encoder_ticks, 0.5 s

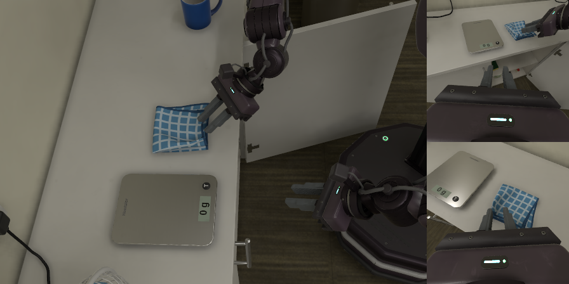R joints 64 80 -82 124 -38 -54 -62, 526 -347 797, 72 -26 -64, -23 -97 13, 23. L joints 82 40 -92 104 -29 -1 -99, 542 -60 857, 31 -76 -57, -93 -37 0, 21. Torso joints 585. Camera 898 213 1734, -31 -45 -84, -75 66 -8
2771,2957,1113,3454,1614,1435,1342,23,2985,2505,997,3231,1714,2040,922,21,585

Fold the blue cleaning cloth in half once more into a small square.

2719,3148,1070,3557,1874,1578,1188,24,2985,2503,997,3227,1714,2041,922,21,585
